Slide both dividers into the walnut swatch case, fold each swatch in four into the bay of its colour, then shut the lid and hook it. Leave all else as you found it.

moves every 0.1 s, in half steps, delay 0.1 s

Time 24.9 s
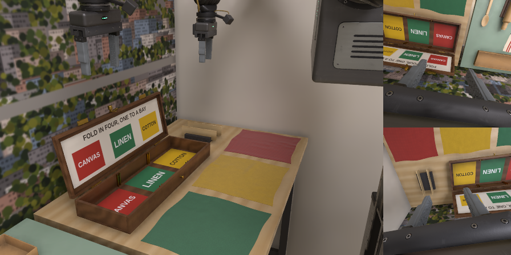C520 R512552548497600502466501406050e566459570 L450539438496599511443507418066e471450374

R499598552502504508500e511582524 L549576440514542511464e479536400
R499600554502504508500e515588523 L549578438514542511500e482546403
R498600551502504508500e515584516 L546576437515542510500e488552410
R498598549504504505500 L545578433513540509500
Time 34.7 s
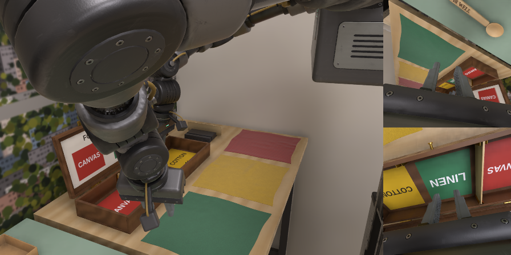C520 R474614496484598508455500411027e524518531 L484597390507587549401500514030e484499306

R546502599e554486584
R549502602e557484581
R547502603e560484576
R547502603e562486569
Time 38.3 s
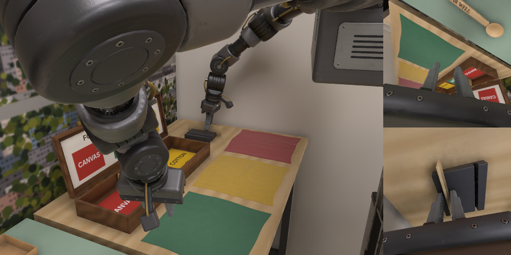C520 R517630592485599507458500409004e569517569 L484597390507587549401500514030e484499306

hold
hold
hold
R500474500
R500448500e516456520
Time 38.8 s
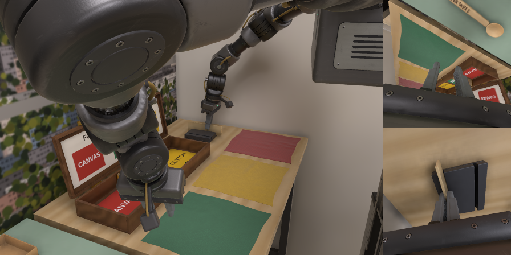C520 R517629592485599507458500409003e569516570 L484597390507587549401500514030e484499306

R498426494
R494424481
R479440450
R463466417
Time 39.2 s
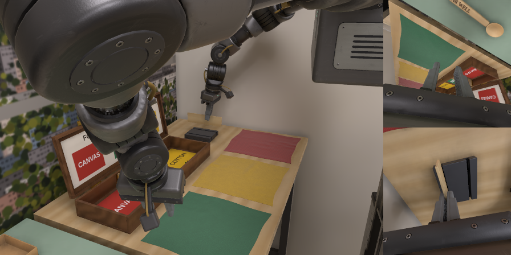C520 R516615590484598507457500409003e573506574 L485597390507587549401500514030e484499306

R454488399499500498500e463498488
R451500391e451506481
R453504391499502498500e445510476
R456504392498502499500e440514472
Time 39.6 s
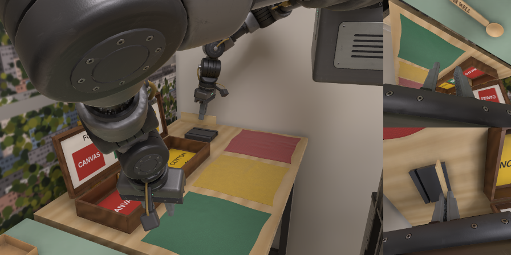C520 R508613569485599507457500410003e565507571 L484597390507587549401500514030e484499306

R455502395498500499500
R454502393
R453504391499500498500
R454504393
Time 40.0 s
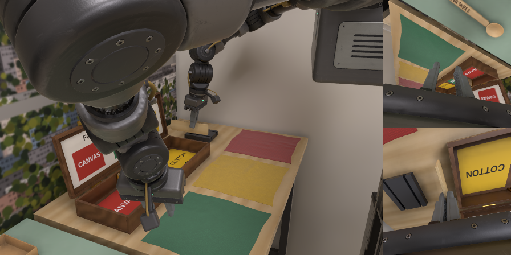C520 R498613548486599506457500410003e552510563 L484597390507587549401500514030e484499306

R454504393499502498500e427516444
R454502393e426512438
R455502395499500498500
R457502396
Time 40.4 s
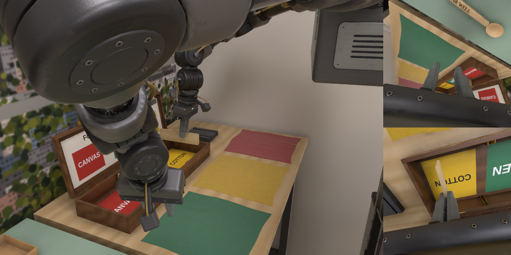C520 R489614526488599506456500410003e538513551 L484597390507587549401500514030e484499306

R463502409
R471502429
R482502459
R494500487500502500500
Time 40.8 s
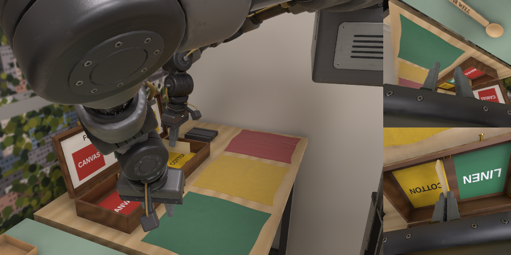C520 R482615509488599506456500410003e530517540 L484597390507587549401500514030e484499306

hold
hold
hold
R500504500498498499500
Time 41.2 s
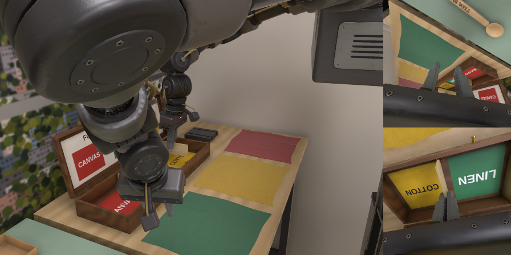C520 R482615508488599506455500410003e529517540 L484597390507587549401500514030e484499306

R499510498
R500514500
R500516500
R497512503
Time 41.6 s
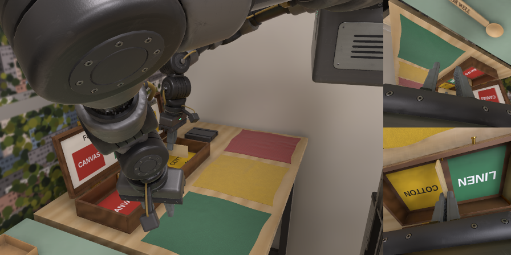C520 R482617508489599505456500410003e530518540 L484597390507587549401500514030e484499306

R496506501501500502500
R496508501502500506500e500500500
R500516500504500507500
R502524499504500505500
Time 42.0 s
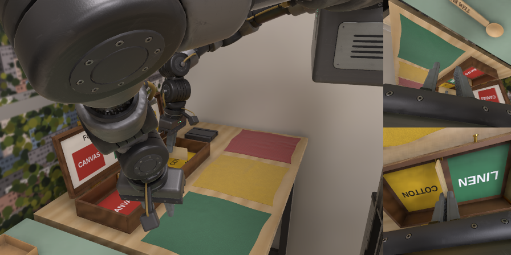C520 R481619509487599506456500410003e530519539 L484597390507587549401500514030e484499306

R504532499
R502536499501500502500
R502536499
R500530500
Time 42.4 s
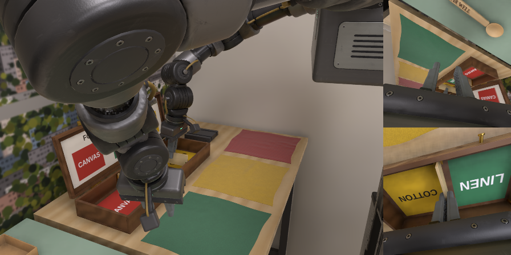C520 R481626508485599507456500410003e530523537 L484597390507587549401500514030e484499306

R502524499
R500514500
hold
hold
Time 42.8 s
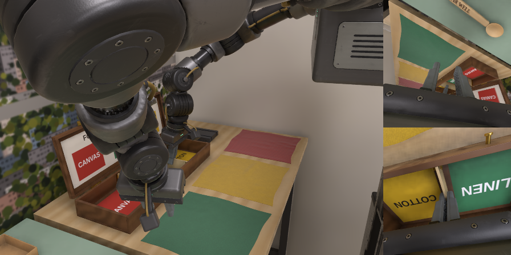C520 R481630508485599507456500410003e531526536 L484597390507587549401500514030e484499306

hold
R501502502500500500521
hold
hold
R500500500
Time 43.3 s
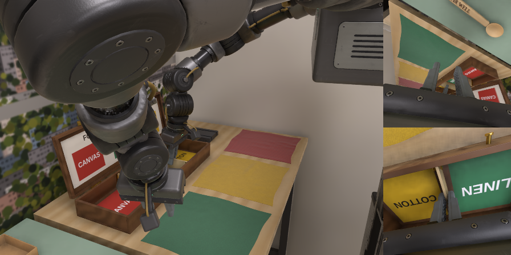C520 R482630508485599507456500410021e531526536 L484597390507587549401500514030e484499306

hold
hold
R500486500
R500462500
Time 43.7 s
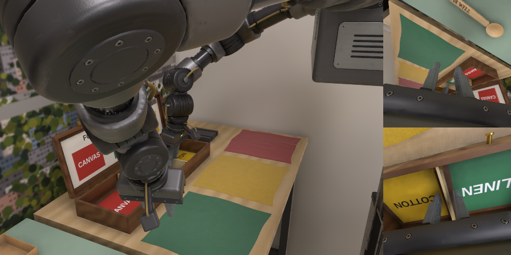C520 R482629508485599507456500410024e531525536 L484597390507587549401500514030e484499306

R501438498500498500514e494460523
R507424494500494500500e493450525
R522432475500478500500
R542454450501458502500
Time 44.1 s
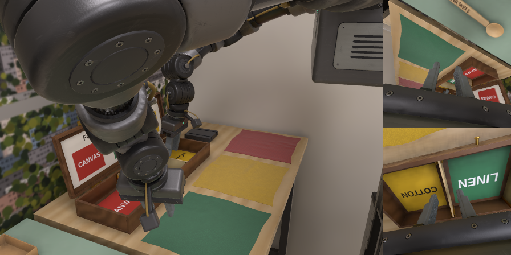C520 R483616506484598506462500408038e530517541 L484597390507587549401500514030e484499306

R558478429501442502500
R563492423503438503500
R563500423503436503500e493502490
R564504421502436501500
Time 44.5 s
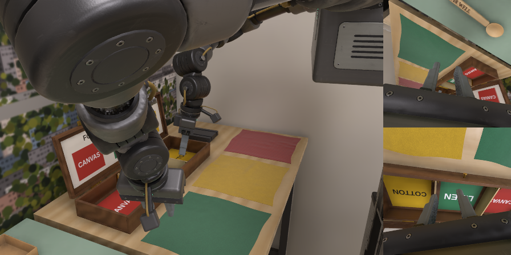C520 R495613492480598500503501400038e531516542 L484597390507587549401500514030e484499306

R562508421504436499500 L506510507493504506508
R564512421503436497500 L516530520484508515500
R564516425503436497500 L527550534473516522500
R560520428503438495500e479518456 L534564544467522524500e449554617
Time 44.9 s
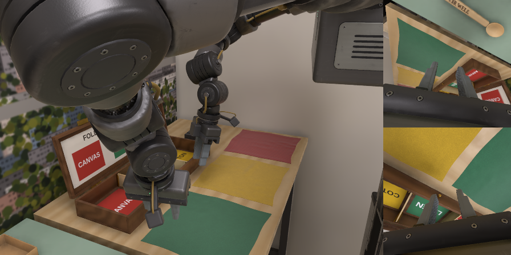C520 R508615476482598494547503412038e527519536 L487602393502591540402494520038e479502315

R562524426500436494500e477520449 L538570551466526518500e452562643
R560524426500436494500 L542574552467528508500
R556522434500442494500 L536568546472528498500
R548520442498452494500 L532558539479526492500
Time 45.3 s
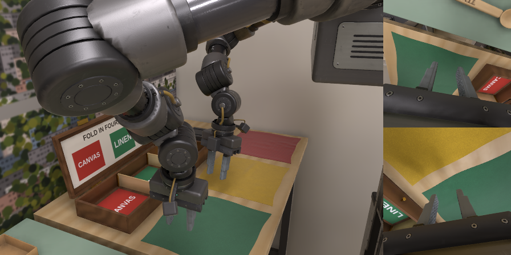C520 R520620461490599489580501440038e523524525 L495617404502598519409494540038e470514343

R532514459499468496500 L522538525487518491500
R517506480499484498500 L512518511
hold
hold
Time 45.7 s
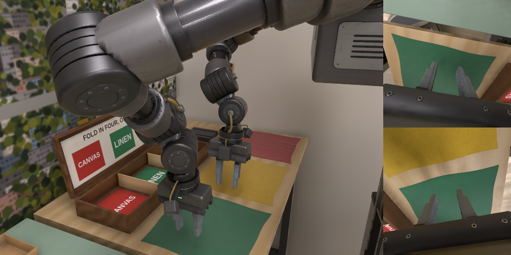C520 R525622456494599487588500453038e522526521 L498622407507599513412500547038e470517352

hold
R498526501 L500526500
R498552501e515530494 L500552500498500501500
R500564500e518538491 L503564497
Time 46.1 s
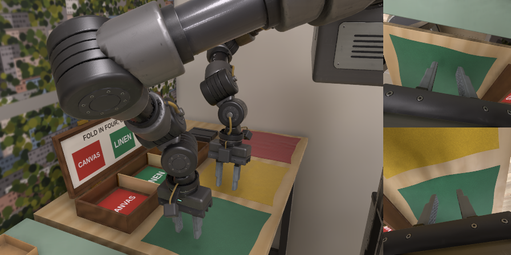C520 R525627456494599487588499453038e524529521 L498627407507599513412500547038e471520353

R499558498e516534491 L501556498
R500546500 L501546498
R500532500 L500532500
R502516499 L500516500
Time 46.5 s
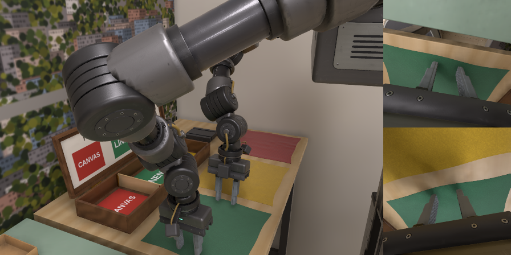C520 R524636456494599487588499453038e527535519 L498637406507599512412500547038e474527354

R502506499501500502462 L500504500500500500462
R501504502500500500500
L498504499
hold
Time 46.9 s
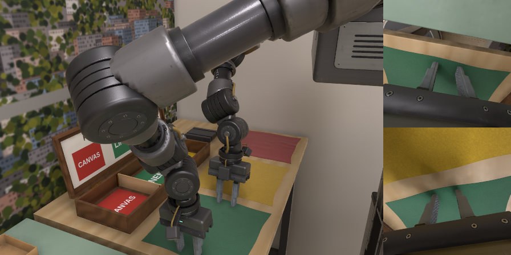C520 R525637456493599487588500453020e527535519 L498637406507599512412500548021e474527354

hold
hold
hold
R504480501498500499500 L503480497499500498500e493484498
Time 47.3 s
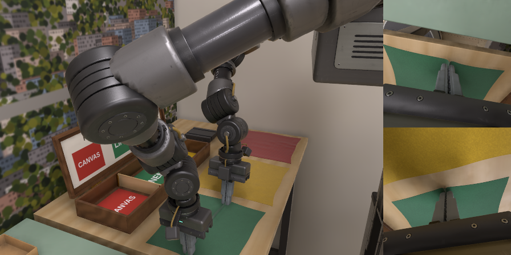C520 R525637456493599487588500453002e527535519 L498637406507599512412500548002e474527354

R508456498497500497500 L507456494499500496500e486468494
R510434497496500495500 L508434493498500494500e482456489
R515424496496500495500 L514424490498500492500e482450487
R521420492494500495500 L519420488498500492500e481446485
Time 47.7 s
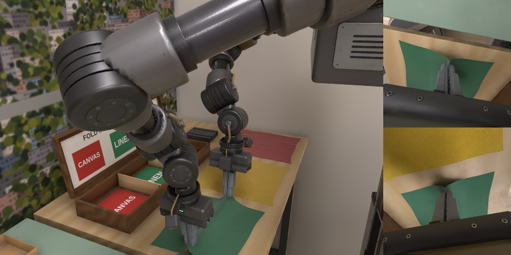C520 R527625455496599484588496453002e524529522 L500625405510599512412503547002e471519352

R527424486494498493500 L527424484498502492500e483448486
R538432481496498493500 L536430479498502492500e487456485
R545438476496498493500 L545438474497500490500e491464484
R545452476496500495500 L545452474498500492500e494474487
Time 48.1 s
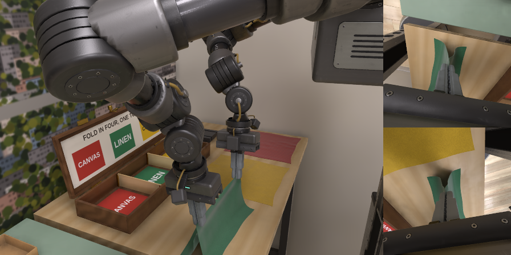C520 R534611452500598480588491454002e521522522 L507611402516598511413509548002e468510349

R536464481496500495500 L535464477498500494500
R522480489 L521480486
R510492497
L500500500
